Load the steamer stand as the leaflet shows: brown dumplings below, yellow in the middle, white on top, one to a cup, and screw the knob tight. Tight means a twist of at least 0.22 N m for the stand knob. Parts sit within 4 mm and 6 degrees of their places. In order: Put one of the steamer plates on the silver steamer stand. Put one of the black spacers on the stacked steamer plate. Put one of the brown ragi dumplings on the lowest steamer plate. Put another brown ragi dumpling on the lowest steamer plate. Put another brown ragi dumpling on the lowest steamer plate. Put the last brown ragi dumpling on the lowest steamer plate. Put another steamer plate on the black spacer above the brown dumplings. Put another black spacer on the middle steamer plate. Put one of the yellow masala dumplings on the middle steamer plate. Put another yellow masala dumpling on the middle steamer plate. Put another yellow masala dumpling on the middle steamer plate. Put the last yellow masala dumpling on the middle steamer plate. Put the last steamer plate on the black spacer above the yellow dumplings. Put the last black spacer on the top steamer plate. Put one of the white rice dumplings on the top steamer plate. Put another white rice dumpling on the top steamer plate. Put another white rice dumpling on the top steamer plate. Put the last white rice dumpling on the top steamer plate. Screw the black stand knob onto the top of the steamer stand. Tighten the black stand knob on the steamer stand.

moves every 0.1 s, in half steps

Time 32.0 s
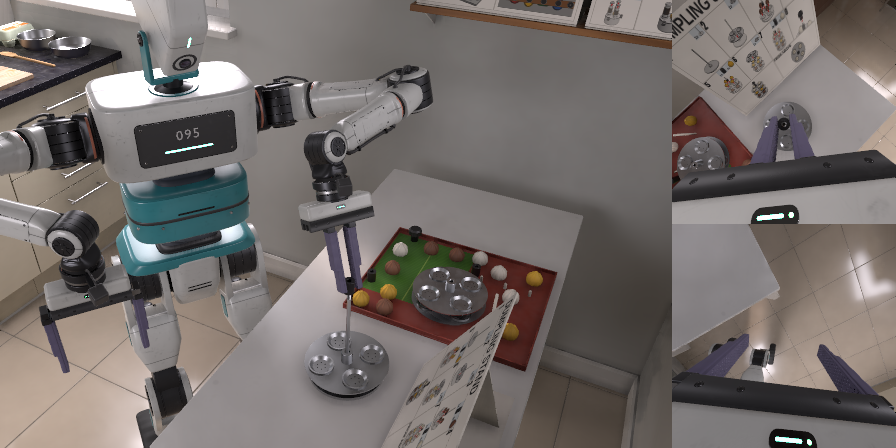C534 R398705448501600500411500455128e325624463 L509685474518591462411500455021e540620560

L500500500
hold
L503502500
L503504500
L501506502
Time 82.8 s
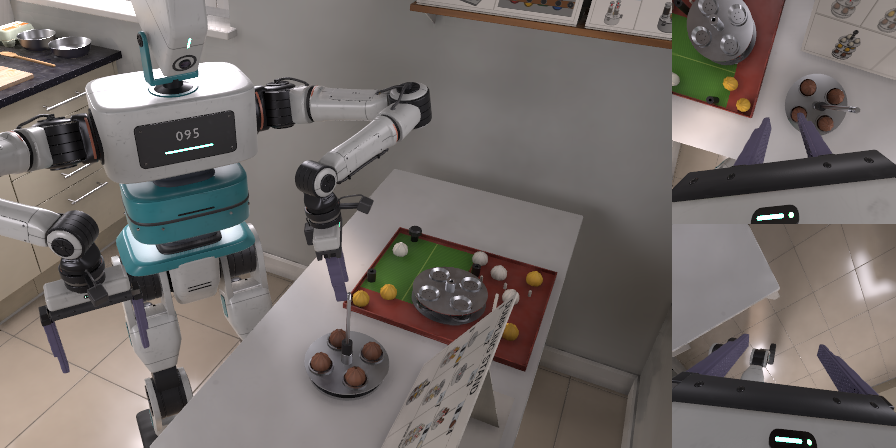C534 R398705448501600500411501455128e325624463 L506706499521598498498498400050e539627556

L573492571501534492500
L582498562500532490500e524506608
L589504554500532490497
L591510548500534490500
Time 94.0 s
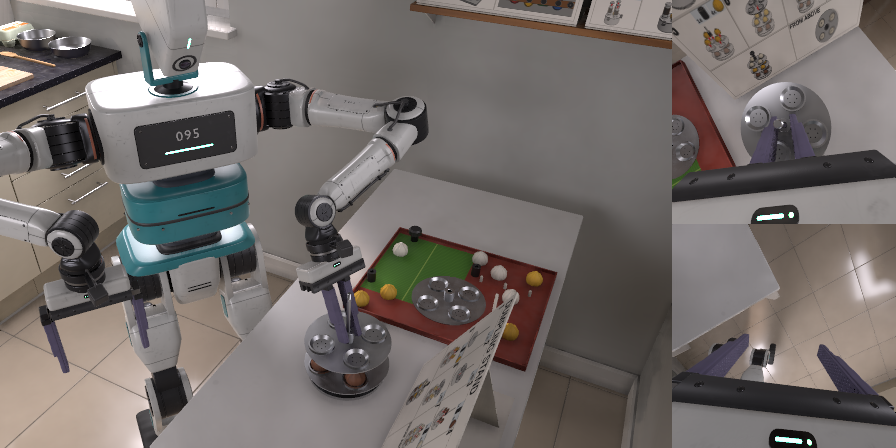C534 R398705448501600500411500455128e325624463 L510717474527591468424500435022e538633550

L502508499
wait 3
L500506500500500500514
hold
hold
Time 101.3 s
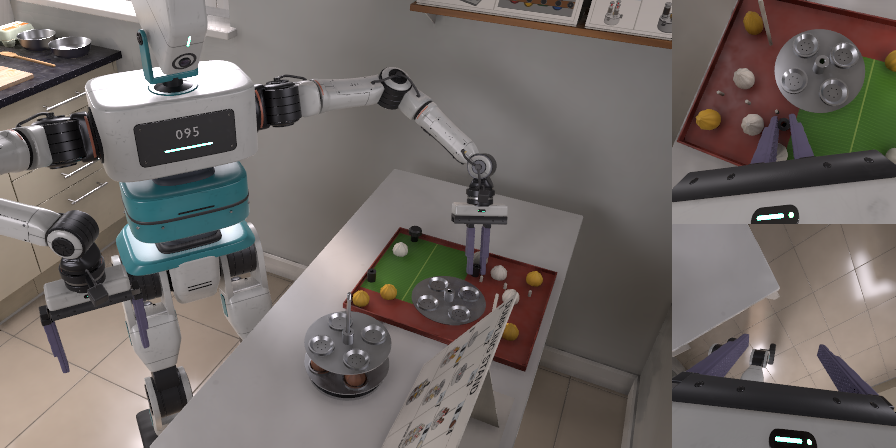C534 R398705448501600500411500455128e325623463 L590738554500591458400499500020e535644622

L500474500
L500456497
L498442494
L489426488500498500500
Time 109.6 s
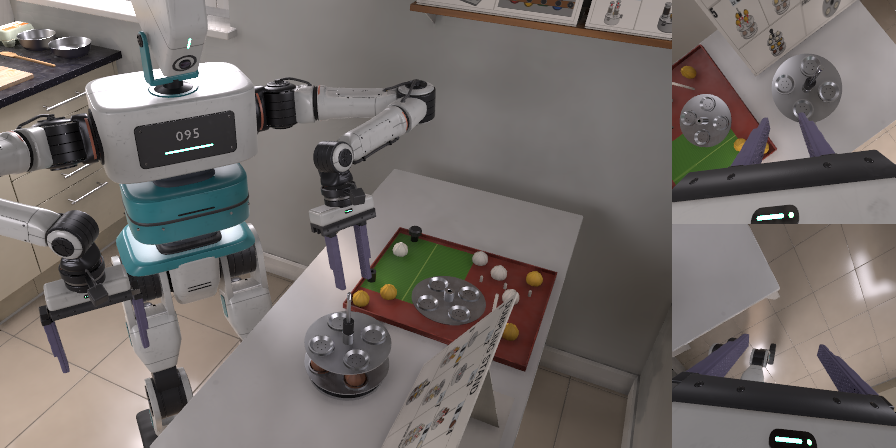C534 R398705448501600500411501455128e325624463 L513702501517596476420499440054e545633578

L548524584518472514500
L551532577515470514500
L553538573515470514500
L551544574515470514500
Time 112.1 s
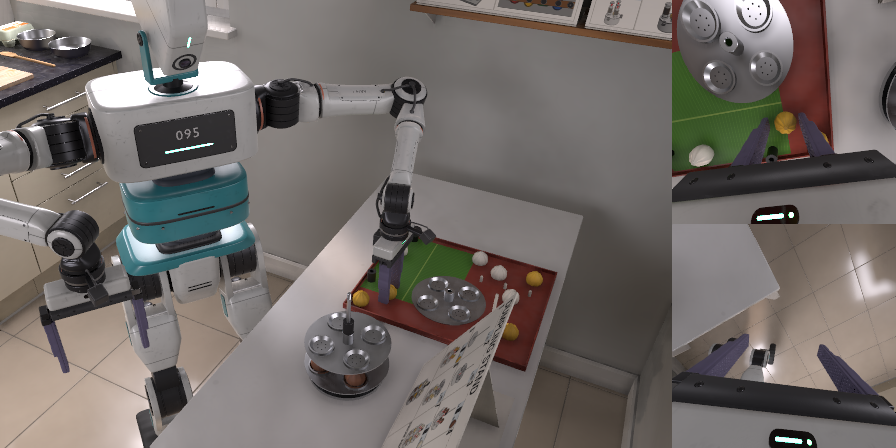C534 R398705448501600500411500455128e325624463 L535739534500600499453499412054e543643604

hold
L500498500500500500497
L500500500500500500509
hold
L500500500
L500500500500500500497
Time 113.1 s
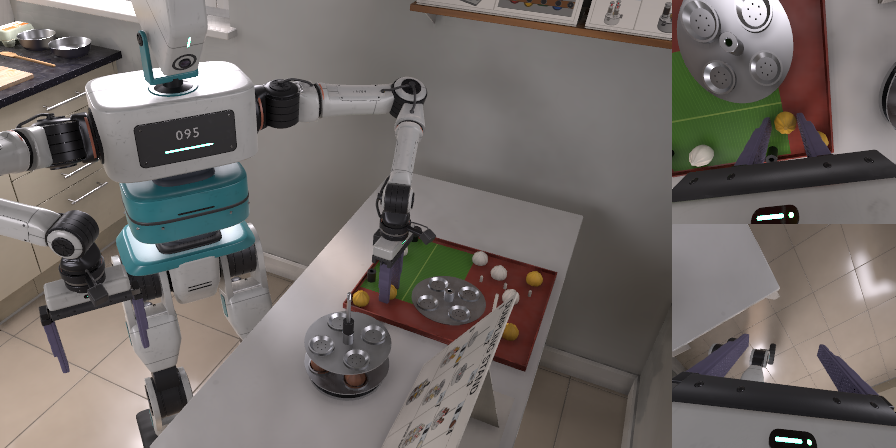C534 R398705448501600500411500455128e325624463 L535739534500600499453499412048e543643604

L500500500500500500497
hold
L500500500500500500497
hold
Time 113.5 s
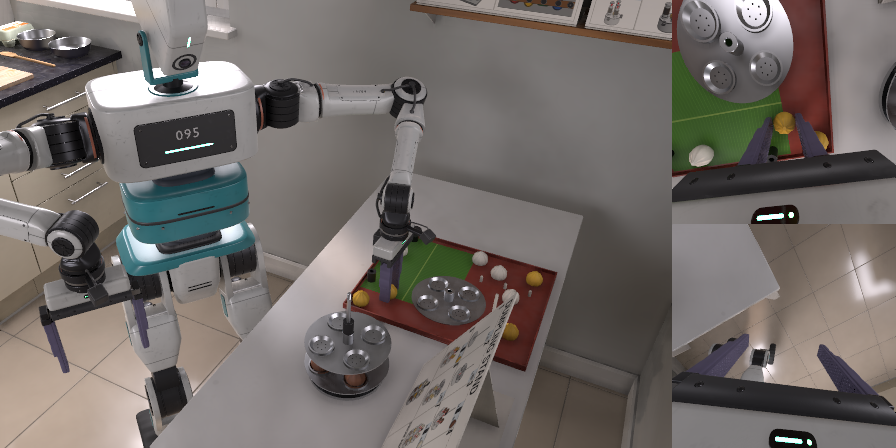C534 R398705448501600500411500455128e325624463 L535739534500600499453499412042e543643604

L500500500500500500497
hold
L500500500500500500497
hold
hold
L500500500500500500496
L500500500500500500509
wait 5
L500488500
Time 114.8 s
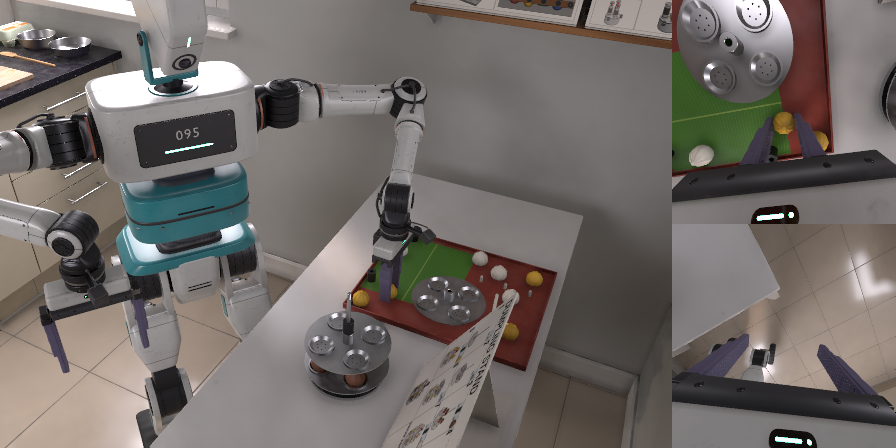C534 R398705448501600500411500455128e325624463 L535739534500600499453499412039e543643604

L499474498
L499458498
L498446501
L500438500
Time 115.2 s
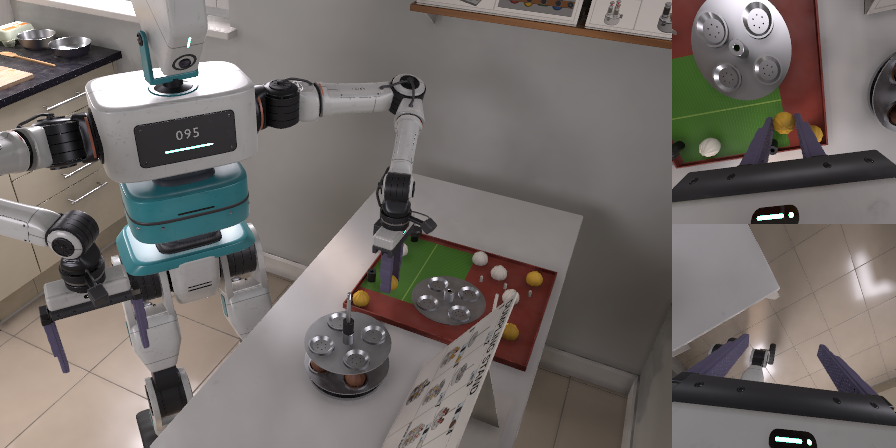C534 R398705448501600500411500455128e325624463 L535731534500600499453499412039e542642606

L499436498
L499430486503504500500
L501426467503510500500
Re500502500 L500438438500518500500e515480442
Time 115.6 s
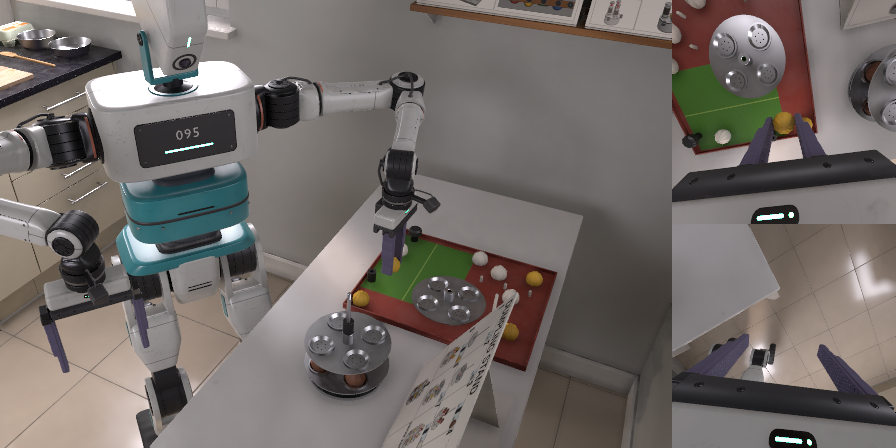C534 R398705449501600500411500455128e325624463 L535715531500600500450500414039e543640605

L501452416500524500500
L501460403500526500500
L497466401500526500500
L496468402499528498500
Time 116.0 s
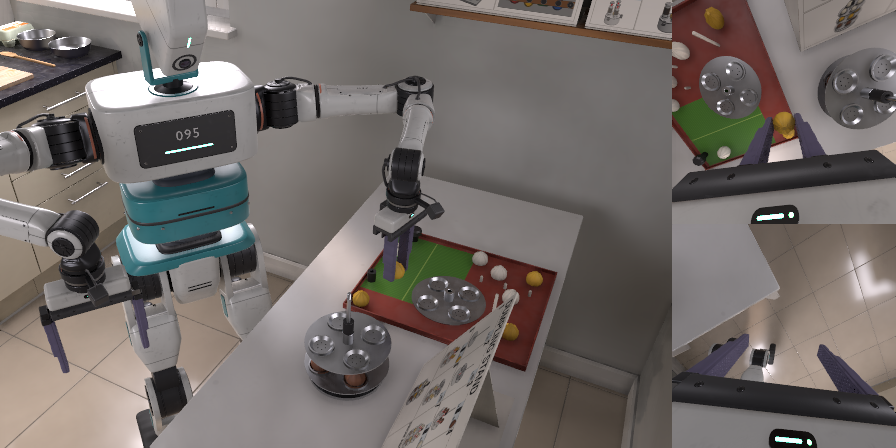C534 R398705448501600500411500455128e325624463 L534706511499600500434500425039e546635585

L494468403497528500500
L489474402497528500500e486480409
L483478401499530498500
L473486404499530498500
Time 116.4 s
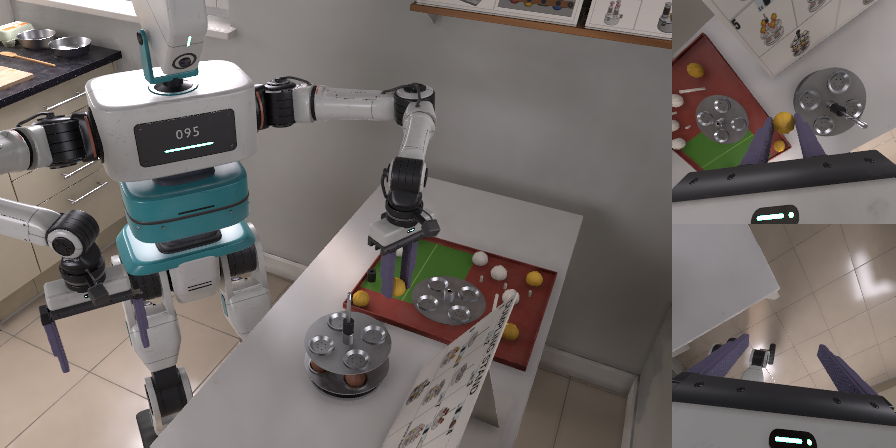C534 R398705448501600500411500455128e325623462 L532700489499600500419500441039e543631563

L462492406497530500500
L457498406497530500500
L452504406499530498500
L444518429499526498500
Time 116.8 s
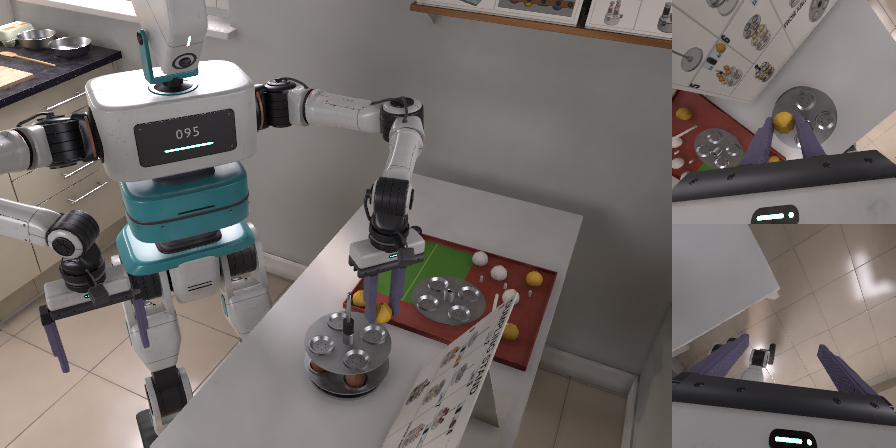C534 R398705449500600500411500455128e325624462 L522699468499600501408500461039e533631542

L440532457497520500500
L456542480497512500500
L476546495
L492544499
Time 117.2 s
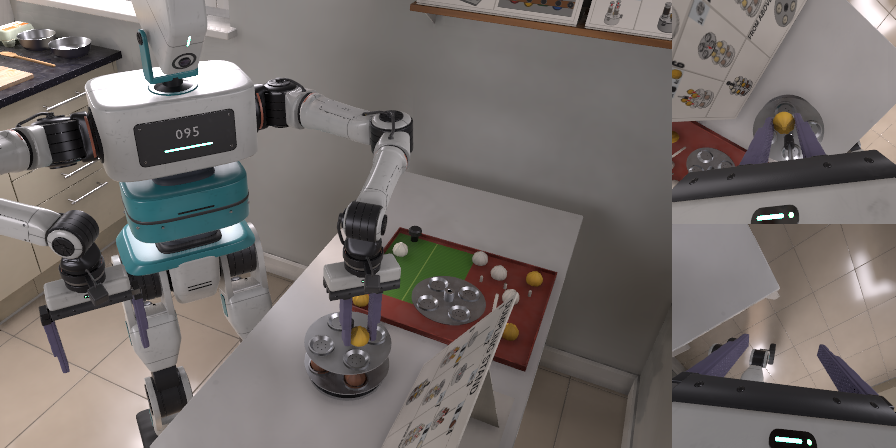C534 R398705449501600500411500455128e325624462 L513706462500600500404500471039e529635536

L498540501
L498532501
L498526501
L500514500
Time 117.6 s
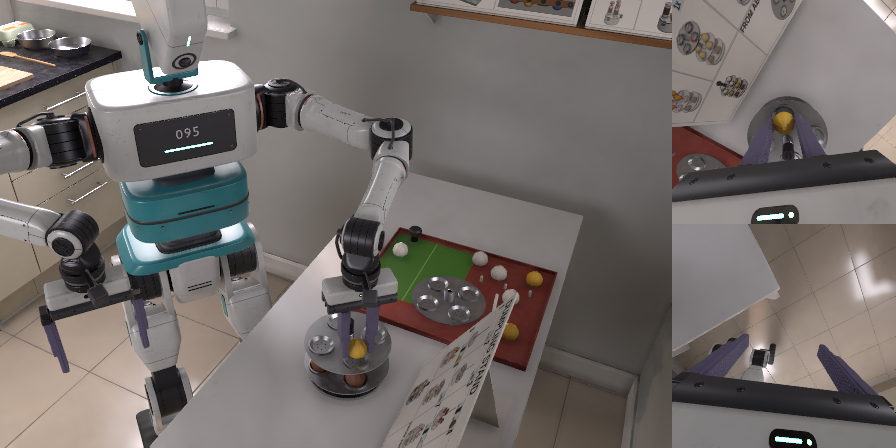C534 R398705448501600500411500455128e325624462 L512715462500600500404500471039e529639535

hold
hold
L500504500
L502508499
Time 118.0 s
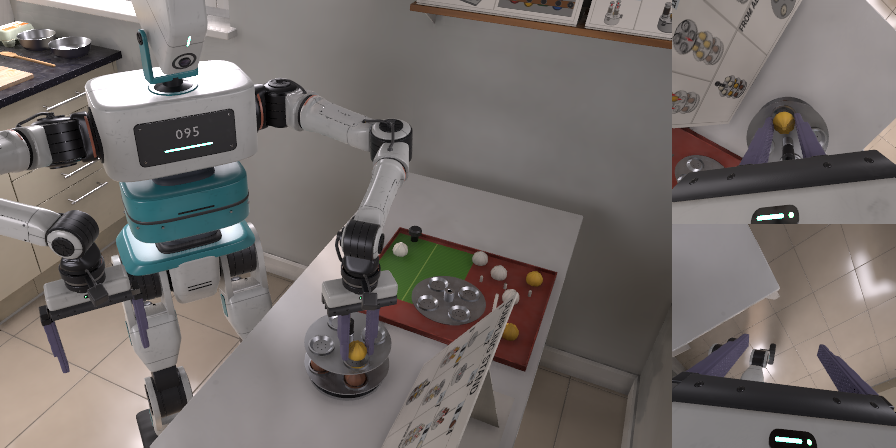C534 R398705448501600500411500455128e325624462 L512716462500600500404500471039e529639535

L502510499
L500508500
L500508500
L500506500
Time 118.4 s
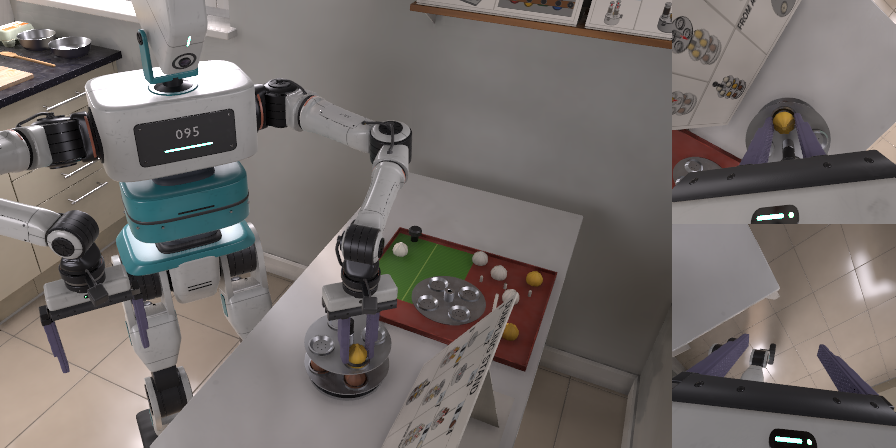C534 R398705448501600500411500455128e325624462 L513718462500600500404500471039e529640535

L500504500
hold
hold
hold
L502500499500502500514
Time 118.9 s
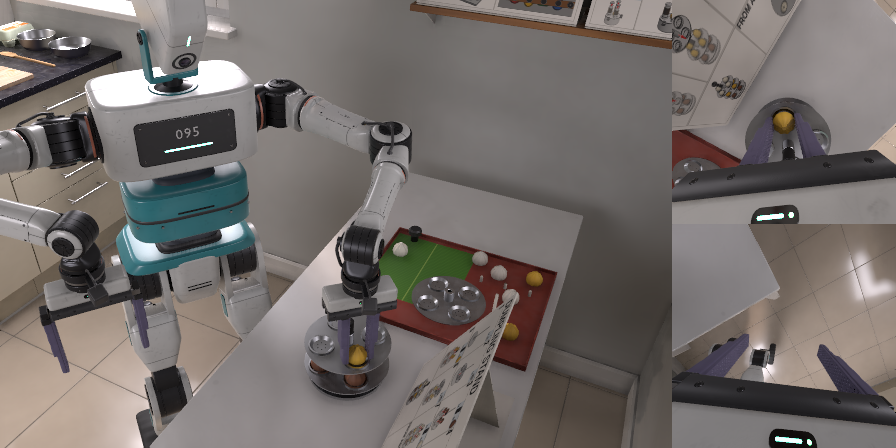C534 R398705448501600500411500455128e325624462 L513718462500600500404500471039e529640535

L502500499500502500512
hold
hold
hold
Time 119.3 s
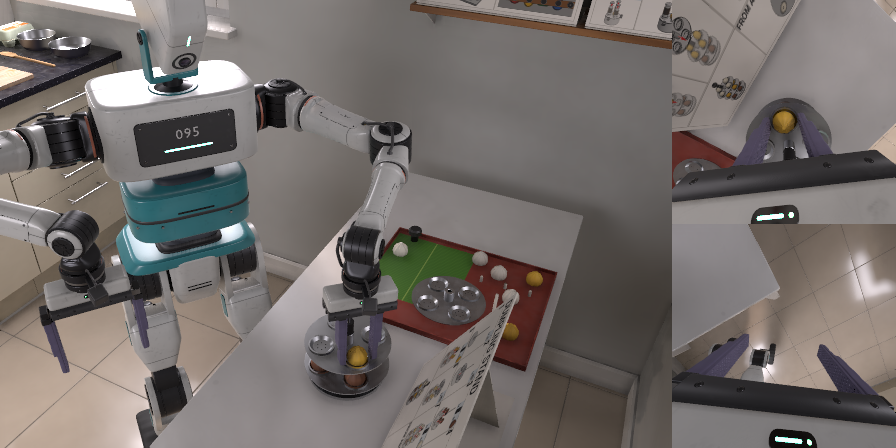C534 R398705448501600500411500455128e325624462 L513718462500600500404500472051e528640535

hold
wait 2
L498488501
L498476501
L500460500
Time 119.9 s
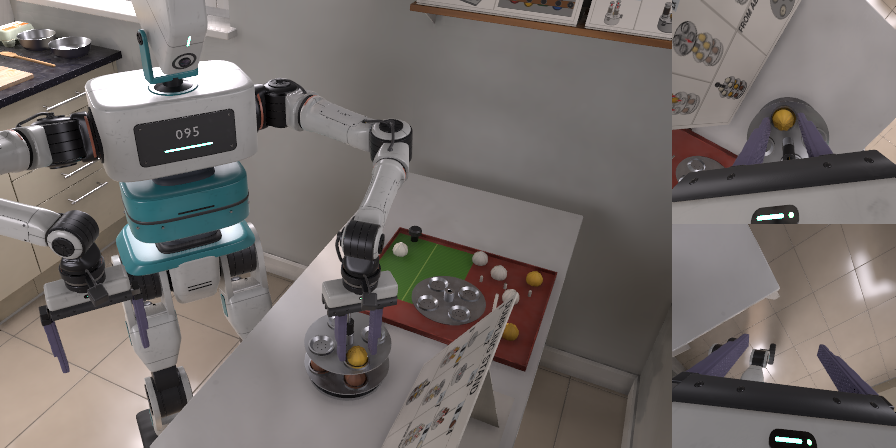C534 R398705448501600500411500455128e325624462 L512715462500600500404500472051e529639535

L503450500500498500505
L517442503
L533440508501500502503
L554446523500500500500e519470530
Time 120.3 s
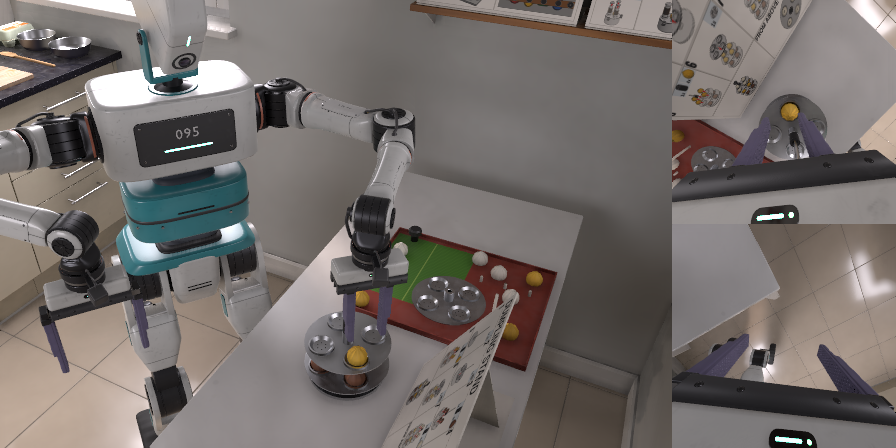C534 R398705448501600500411501455128e325624462 L518702463499600499404499471056e530634537

L569460541499496498500
L566476564497494500500
L559492578494494499500
L558500584493492497500
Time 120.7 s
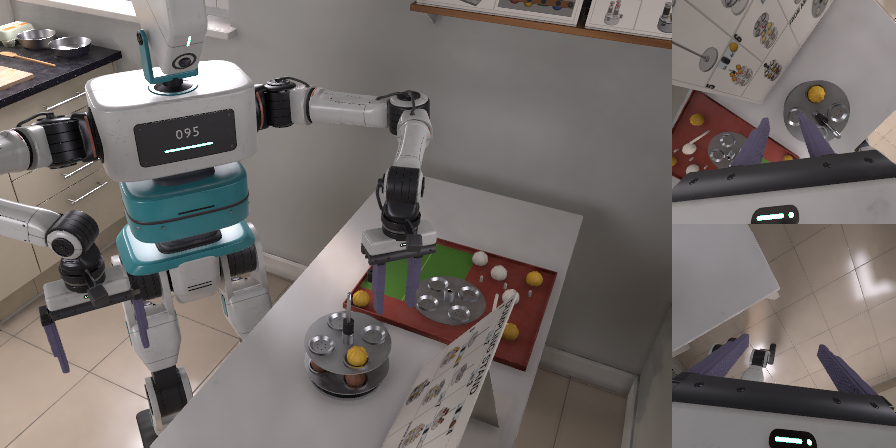C534 R398705448501600500411501455128e325624462 L532698478501600496406499467054e539631553

L563504580494490499500
L570506570496488498500
L578508560495486496500
L586508551493484497500
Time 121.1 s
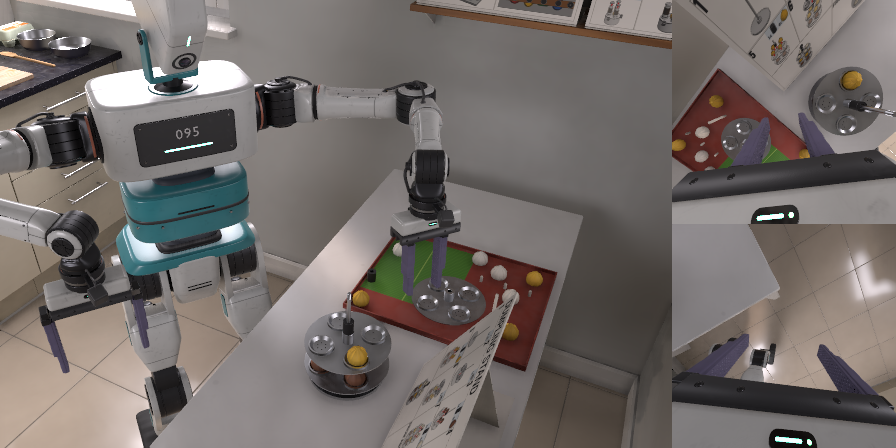C534 R398705448501600500411501455128e325624463 L546699491503600491409499459054e545633573

L592510545493482497500
L595514540494480495500
L596518534494480495500
L599522527494482495500
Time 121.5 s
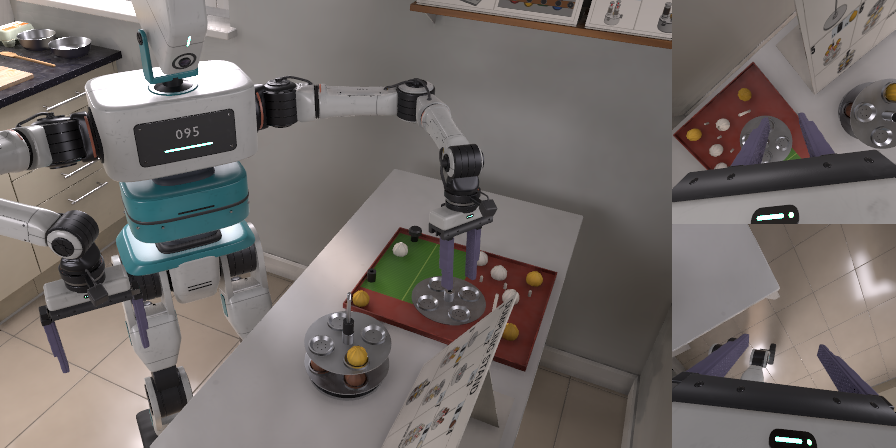C534 R398705448501600500411501455128e325624462 L566702500507599487416499446054e546636583

L600528522493482493500e499506513
L596538507493484493500
L593544495494488495500
L583554489496490495500
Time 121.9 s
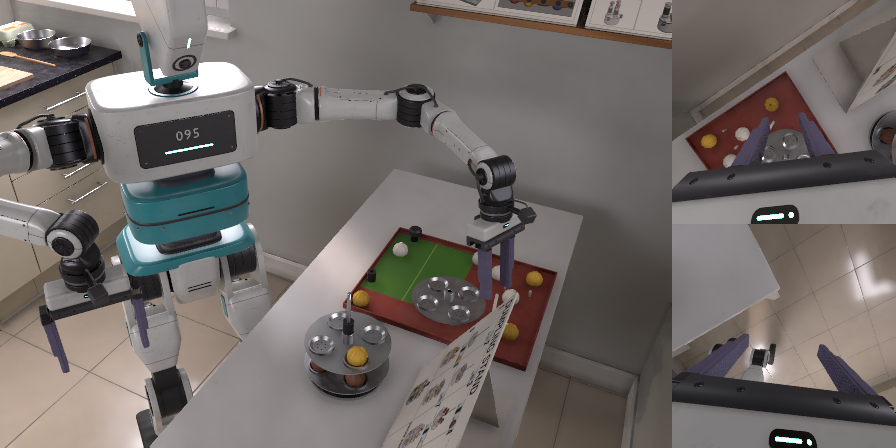C534 R398705448501600500411501455128e325624463 L590711503513598483423499436054e546638582

L571558488496492495500
L549560489496494495500
L529558489
L511548492
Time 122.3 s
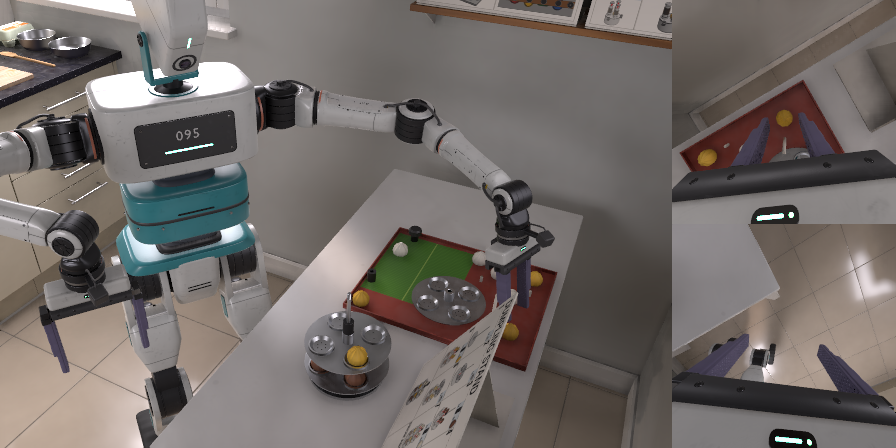C534 R398705448501600500411500455128e325624463 L600724501515597482425499433054e545644573

L504532495
L502516499
hold
hold
hold
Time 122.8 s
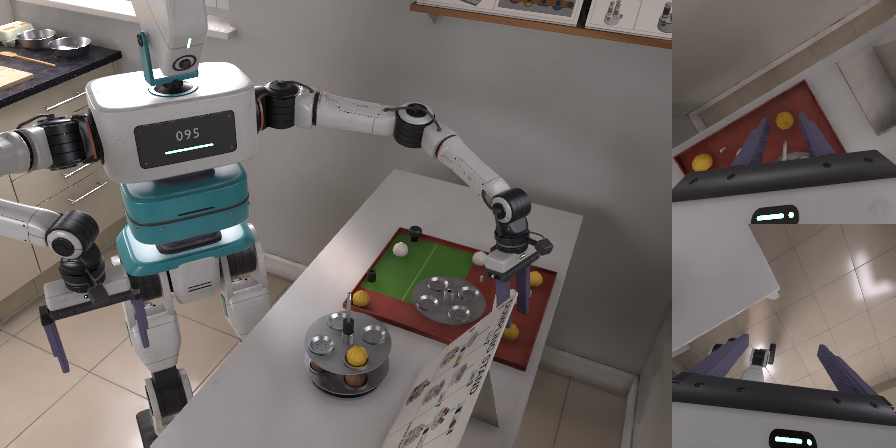C534 R398705448501600500411500455128e325624463 L600727500516597482425500434054e545646571

L498508501
L500520503
L500530503
L498534501
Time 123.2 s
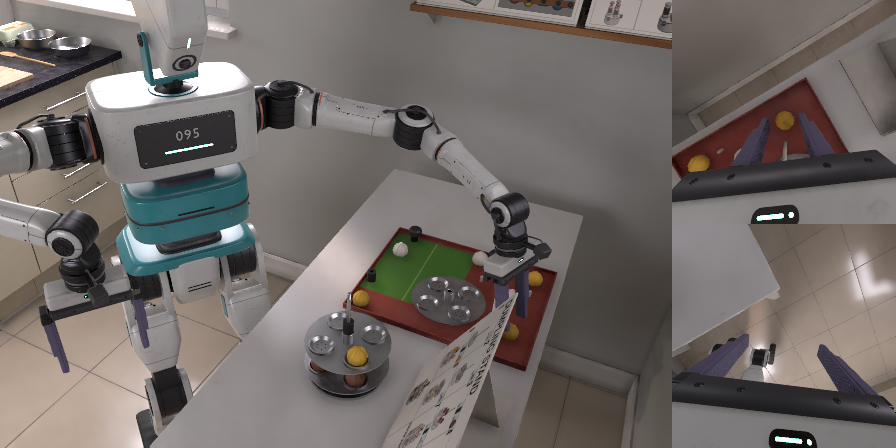C534 R398705448501600500411500455128e325624463 L600731501516597482425500434054e544647571

L498532501
L500528503
L501522502
L500520500
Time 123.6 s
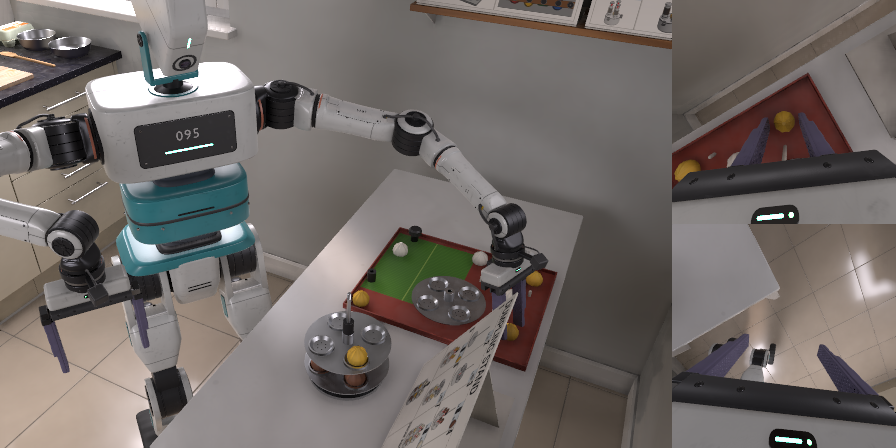C534 R398705448501600500411500455128e325624463 L600737501516597482425499433054e544650570

hold
L500504500
hold
L500500500500500500497
L500500500500500500496
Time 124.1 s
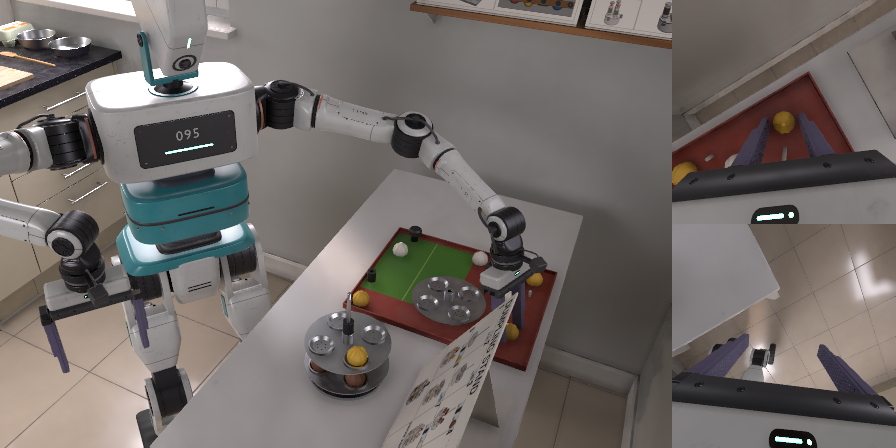C534 R398705448501600500411500455128e325624463 L600739501516597482425499434054e544651570

L500500500500500500509
hold
L500500500500500500497
hold
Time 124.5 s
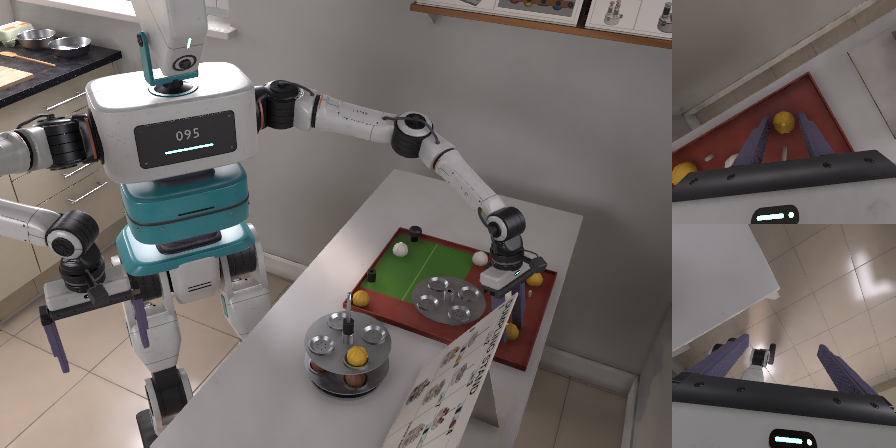C534 R398705448501600500411500455128e325624463 L600739501516597482425499434053e544651570

L500500500500500500497
L500500500500500500497
hold
hold
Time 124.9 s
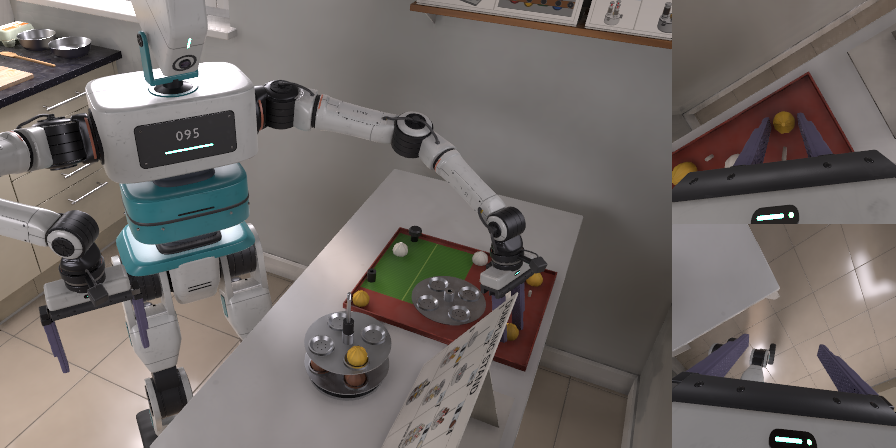C534 R398705448501600500411500455128e325624463 L600739501516597482425499434050e544651570

L500500500500500500497
hold
L500500500500500500497
hold
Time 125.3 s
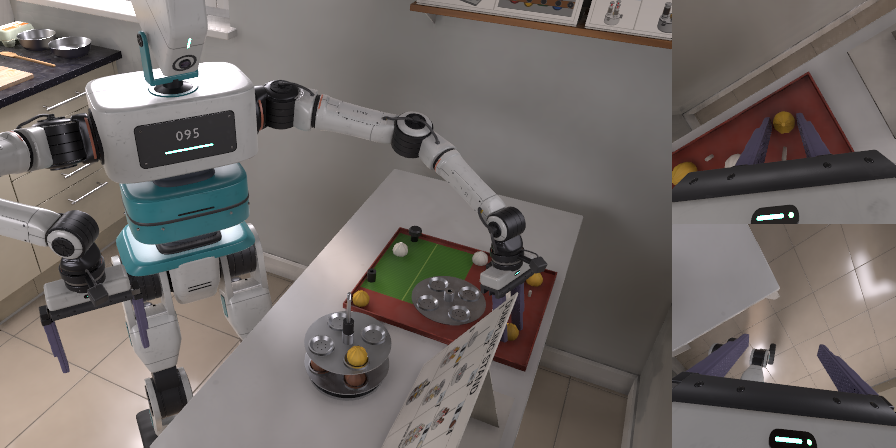C534 R398705448501600500411500455128e325624463 L600739501516597482425499434047e544651570

L500500500500500500497
L500500500500500500497
hold
L500500500500500500497
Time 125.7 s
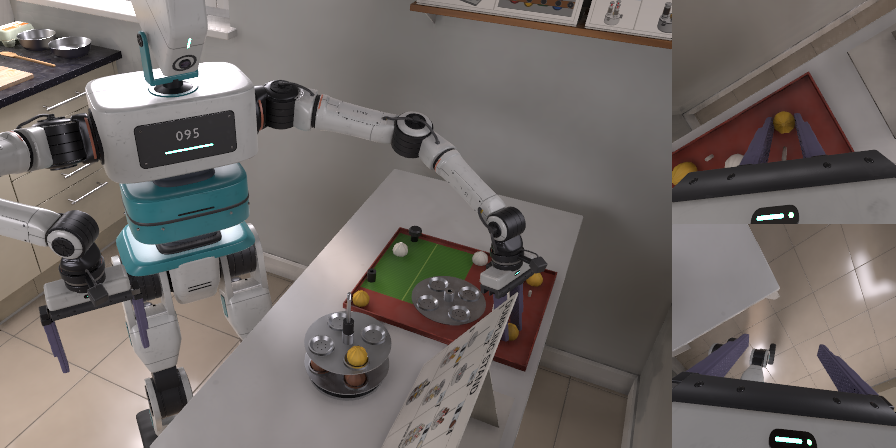C534 R398705448501600500411500455128e325624463 L600739501516597482425499434039e544651570

L500500500500500500497
hold
hold
hold
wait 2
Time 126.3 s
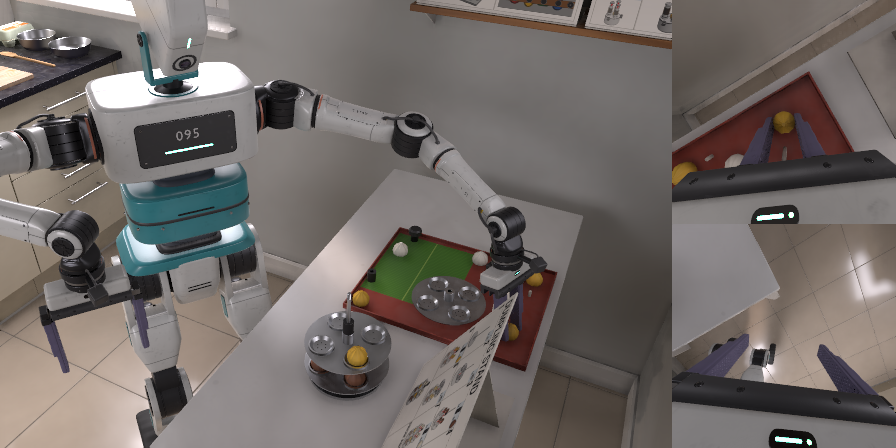C534 R398705448501600500411500455128e325624463 L600739501516597482425499434039e544651570

L500488500500500500496
L500474500500500500509
L500456500
L497442500
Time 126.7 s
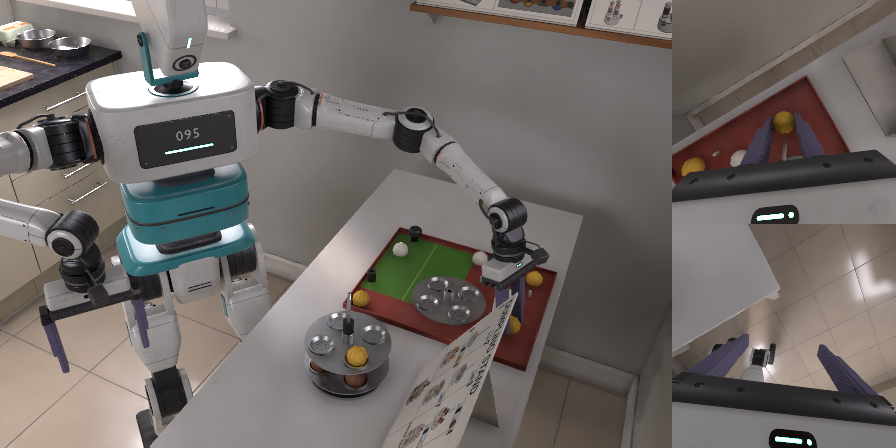C534 R398705448501600500411500455128e325624463 L600733501516597482425500434039e544648571

L500434500
L502434499e503468508
L502432499
L496430498
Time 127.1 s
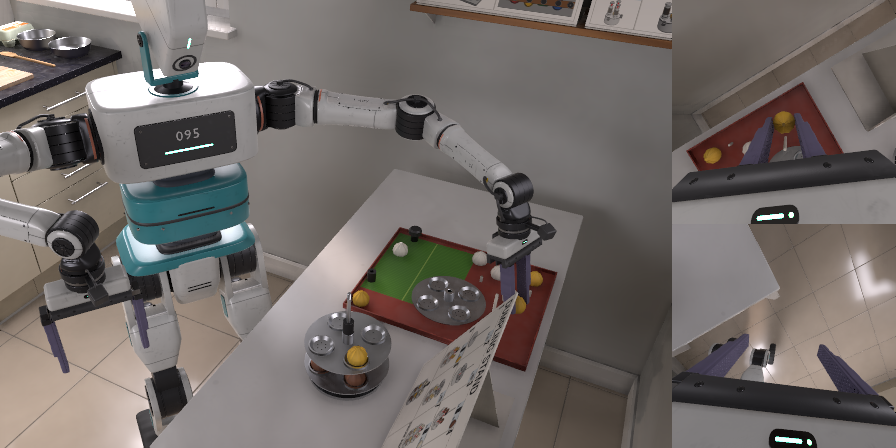C534 R398705448501600500411500455128e325624463 L600716501516597482425499434039e545642574

L480428500
L461430501500504500500
L433450499500508500500
L408472500501512502500
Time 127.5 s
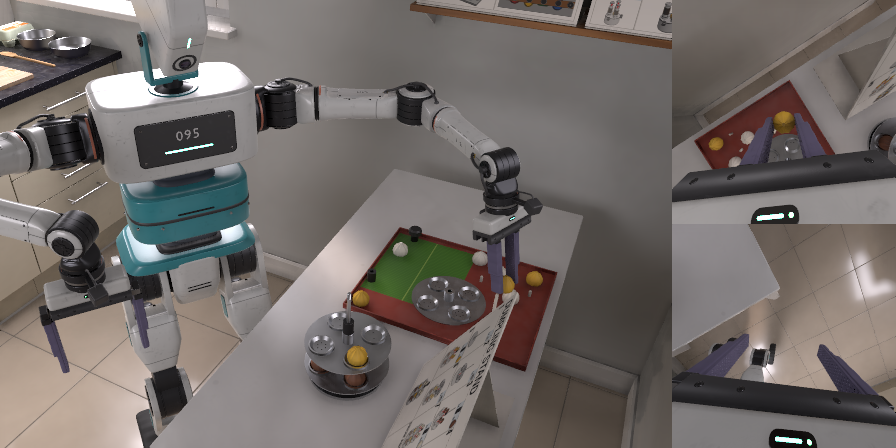C534 R398705448501600500411500455128e325624463 L591704501516597481423500436039e546637581

L396486496501514502500
L391488492500514503500
L388490495500514503500
L386490496501514502500e499492516
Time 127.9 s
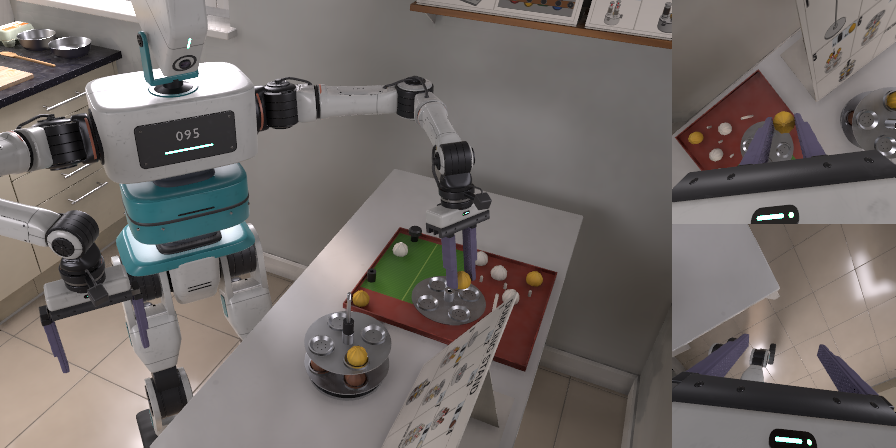C534 R398705448501600500411501455128e325624463 L564701500514597479416500445039e546636588

L387490498501514502500
L387490498500514503500
L389490496500514503500
L388490492501514502500
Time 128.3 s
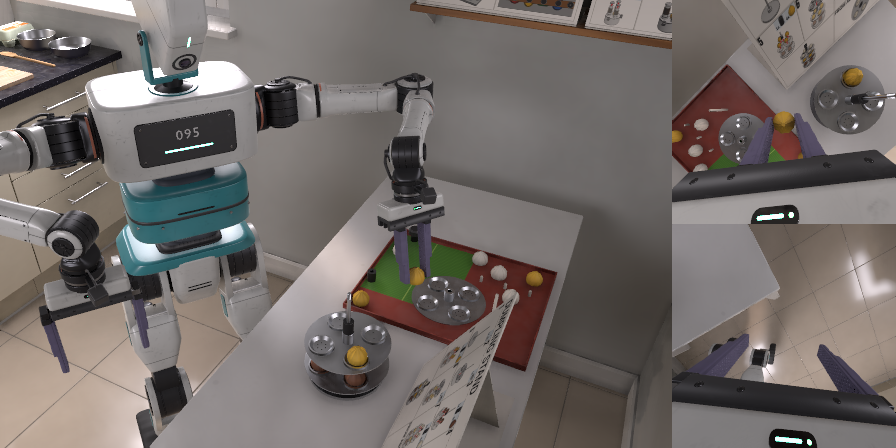C534 R398705449501600500411500455128e325624462 L540698499512597478411500454039e545635589

L389496484501516502500e500488463
L393504478501516502500
L398510472501514502500
L403518469501514502500
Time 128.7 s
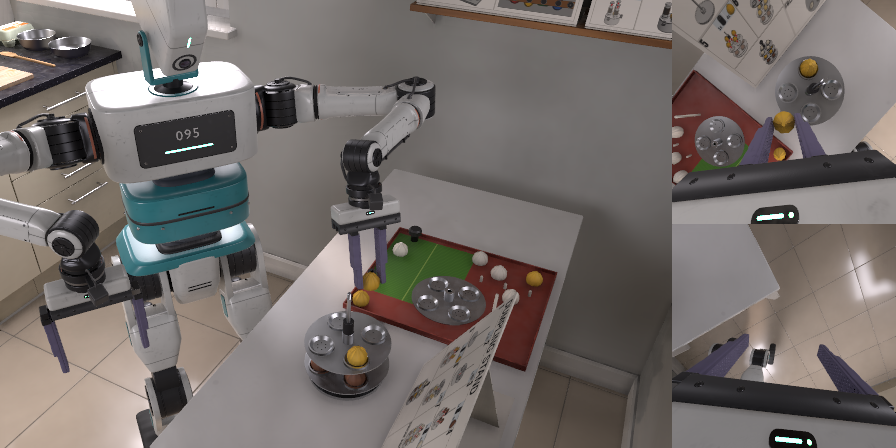C534 R398705449501600500411500455128e325624463 L517699494509597477407500464039e545633578

L415530468500514503500
L430542472500510503500e491506443
L458550483498506501500
L481552494
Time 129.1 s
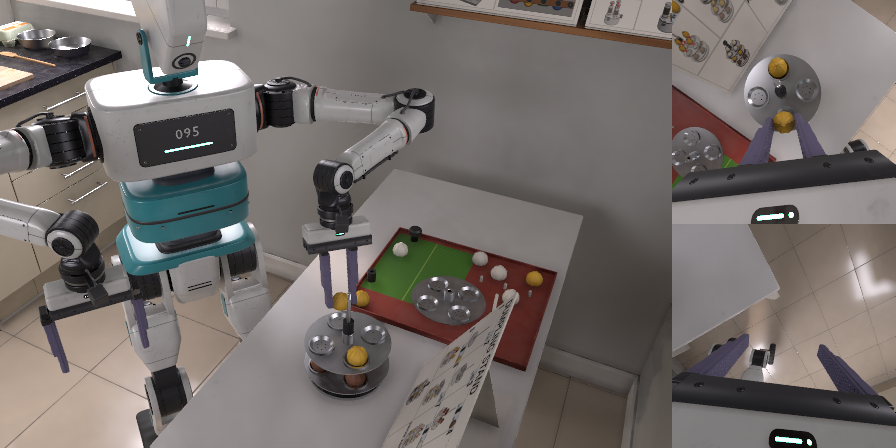C534 R398705448501600500411500455128e325623462 L504709489507597477404500471039e543634565

L494544499
L499528498
L500514500
L500504500
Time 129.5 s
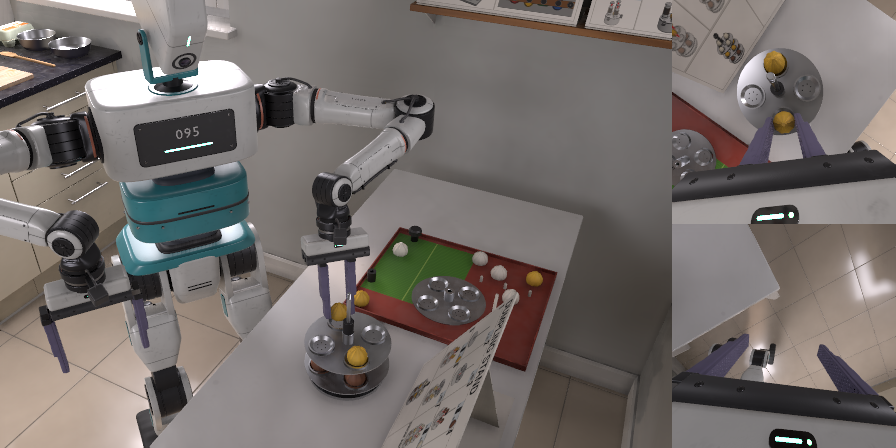C534 R398705448501600500411500455128e325624462 L504714488507597476404499471039e543638564

hold
hold
L502504499
L505510496
L505512496
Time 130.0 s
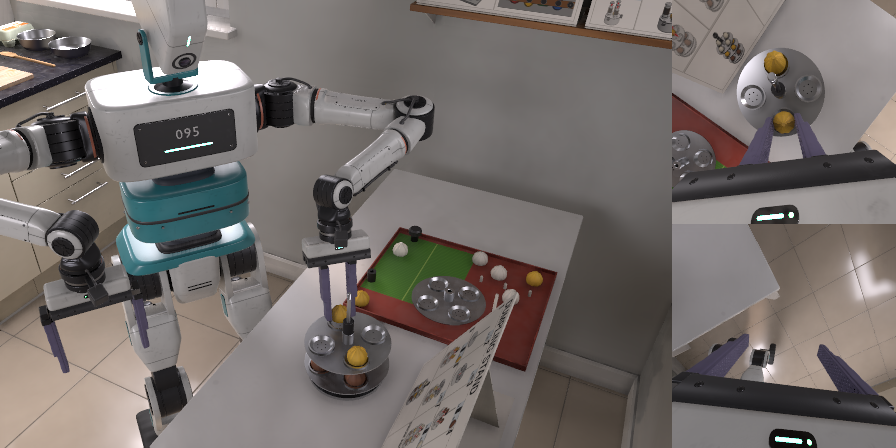C534 R398705448501600500411500455128e325624462 L505716488507597476404499471039e543638564

L502512499
L502510499
L502506499
L500502500500502500500
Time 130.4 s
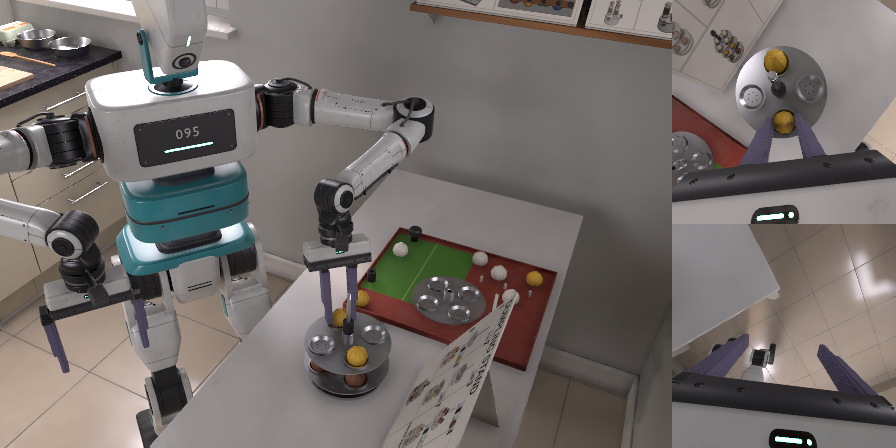C534 R398705448501600500411500455128e325624462 L505718488507597476404499471039e543639564

L500500500
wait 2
L500500500500500500514
L500500500500500500512
hold
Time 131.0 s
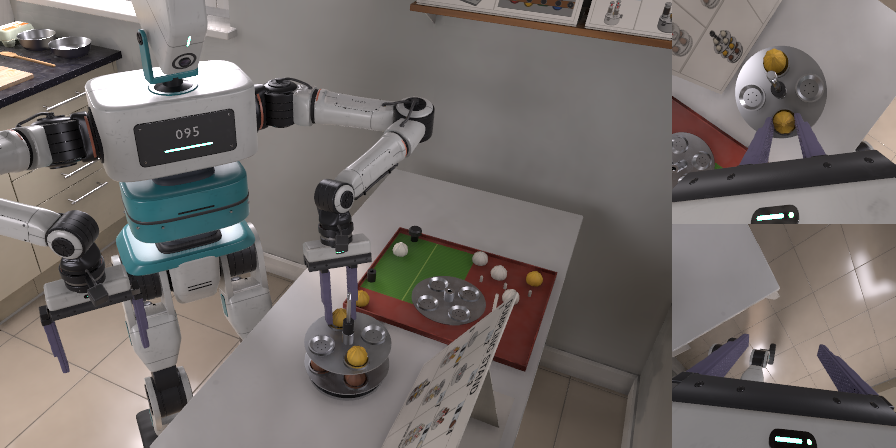C534 R398705448501600500411500455128e325624462 L505718488506597476404499471040e543639564

hold
hold
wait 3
L500490500
L500476500
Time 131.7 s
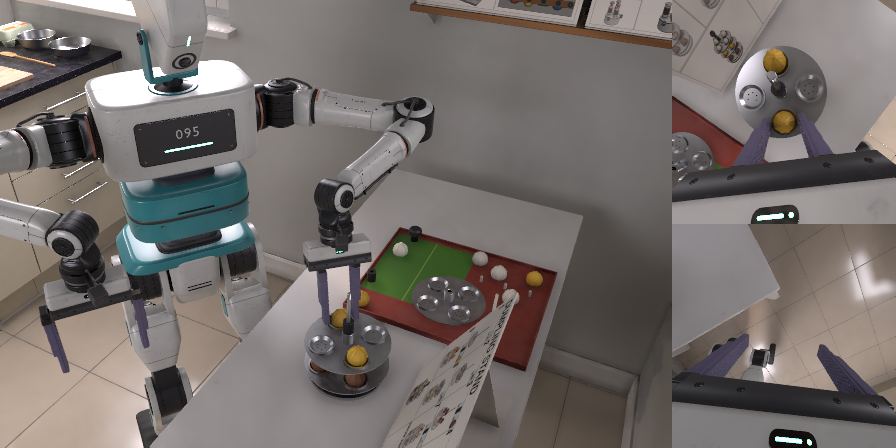C534 R398705448501600500411500455128e325624462 L505717488506597476404499471051e543639564

L500460500
L501450504500498500504
L513446518500494500500e504472522
L533450535502490499503
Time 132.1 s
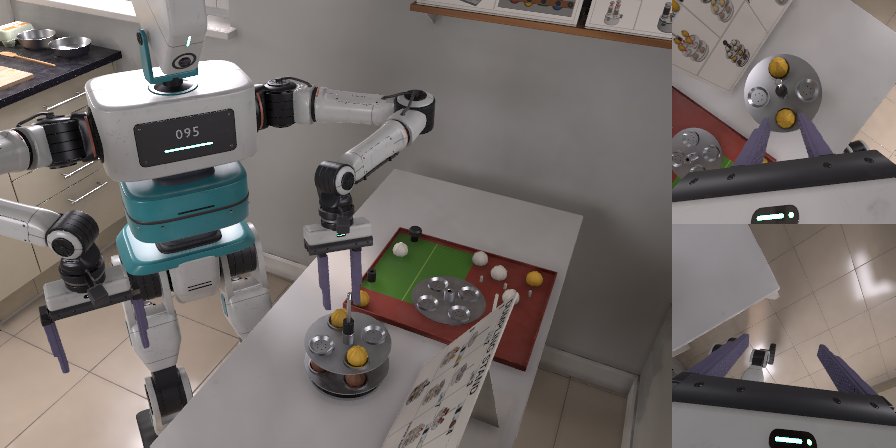C534 R398705448501600500411501455128e325623462 L505708489507597476404499470051e544634567

L554458555502486499500
L568470570500482500500
L579478569500480500500
L583486561501480502500
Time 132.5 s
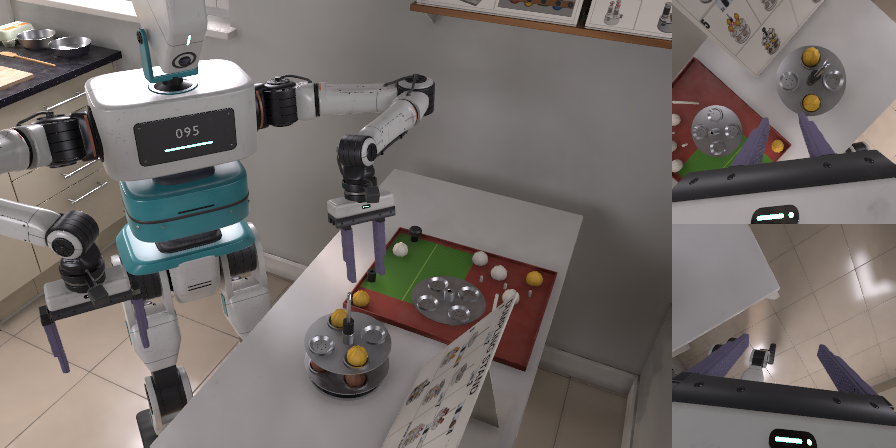C534 R398705448501600500411501455128e325623462 L518700501510597477409499459054e546634586

L591498550502480499500
L596510544502480499500
L600518543500478500500
L602522542499478498500
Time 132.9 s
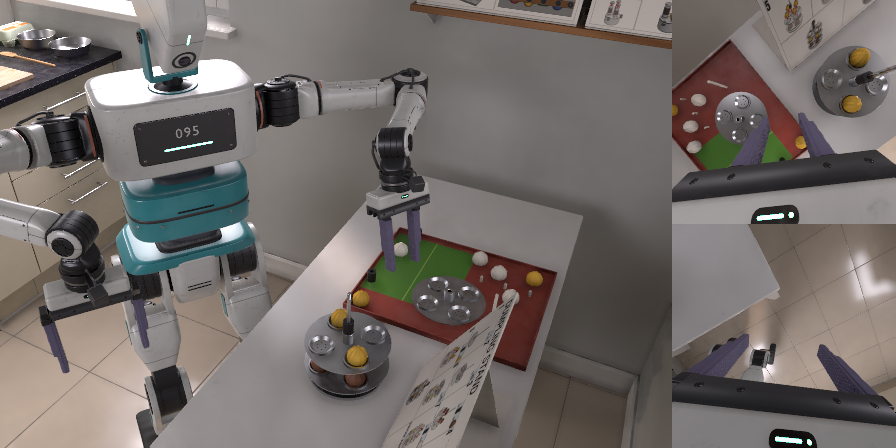C534 R398705448501600500411501455128e325623462 L541701514513597479417499444054e544637602

L598522540500480497500
L595518540500480497500
L597518539499480498500
L601518538499478498500
